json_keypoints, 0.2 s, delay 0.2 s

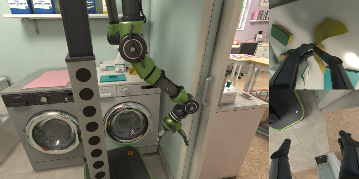R 254 -287 731, 7 -3 -100, 94 -34 8, 126, tips 0 -75 146, 12 74 147, -12 74 147. L 366 494 942, 10 26 -96, -34 -90 -28, 0, tips 0 7 146, 12 -7 147, -12 -7 147. Base. Camera -101 -761 1282, 29 87 -41, 95 -33 -2
{"right": {"points": [245.0, -283.6, 850.3, 185.1, -262.2, 725.1, 322.0, -312.0, 736.3], "thumb": [0.0, -74.9, 145.6], "index": [11.5, 73.7, 146.7], "middle": [-11.5, 73.7, 146.7]}, "left": {"points": [354.4, 462.9, 1057.4, 363.0, 485.3, 939.4, 369.8, 503.2, 945.0], "thumb": [0.0, 7.4, 146.0], "index": [11.5, -6.8, 147.3], "middle": [-11.5, -6.5, 146.9]}, "base": [0.0, 0.0, 0.000]}

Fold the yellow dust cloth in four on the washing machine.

{"right": {"points": [245.0, -283.8, 850.3, 185.0, -262.3, 725.1, 321.9, -312.1, 736.2], "index": [11.5, 73.6, 146.8], "middle": [-11.5, 73.6, 146.8]}, "left": {"points": [354.9, 461.5, 1067.3, 365.4, 488.5, 950.4, 372.1, 506.3, 956.8], "thumb": [0.0, -2.4, 141.8], "index": [11.5, 1.6, 143.9], "middle": [-11.5, 0.7, 143.7]}, "base": [0.2, -0.1, 0.000]}
